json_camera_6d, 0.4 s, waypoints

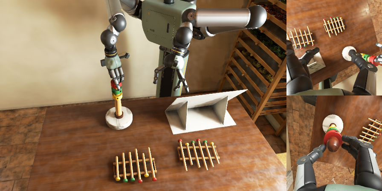R -154 -90 1117, 1 74 67, 54 56 -63, 42, tips 0 -32 145, 23 28 147, 0 27 147, -23 100 132. L 106 -52 990, -31 91 29, -94 -34 6, 81, tips 0 51 145, 23 -102 129, 0 -48 146, -23 -103 129. Base. Camera 1036, 2 -73 -68
{"right": {"position": [-0.154, -0.090, 1.117], "rotation": [0.844, -0.370, 0.390, 0.537, 0.561, -0.630], "gripper": 0.042, "thumb": [0.000, -0.032, 0.145], "index": [0.023, 0.028, 0.147], "middle": [0.000, 0.027, 0.147], "ring": [-0.023, 0.100, 0.132]}, "left": {"position": [0.106, -0.052, 0.990], "rotation": [-0.150, 0.258, -0.955, -0.940, -0.337, 0.057], "gripper": 0.081, "thumb": [0.000, 0.051, 0.145], "index": [0.023, -0.102, 0.129], "middle": [0.000, -0.048, 0.146], "ring": [-0.023, -0.103, 0.129]}, "base": [0.000, 0.000, 0.000]}

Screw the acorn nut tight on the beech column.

{"right": {"position": [-0.148, -0.090, 1.115], "rotation": [0.083, -0.691, 0.718, 0.996, 0.045, -0.071], "gripper": 0.039, "thumb": [0.000, -0.030, 0.145], "index": [0.023, 0.027, 0.147], "middle": [0.000, 0.027, 0.147], "ring": [-0.023, 0.102, 0.130]}, "left": {"position": [0.106, -0.053, 0.989], "rotation": [-0.150, 0.257, -0.955, -0.940, -0.337, 0.057], "gripper": 0.081, "thumb": [0.000, 0.050, 0.144], "index": [0.023, -0.102, 0.130], "middle": [0.000, -0.049, 0.146], "ring": [-0.023, -0.102, 0.129]}, "base": [0.000, 0.000, 0.000]}
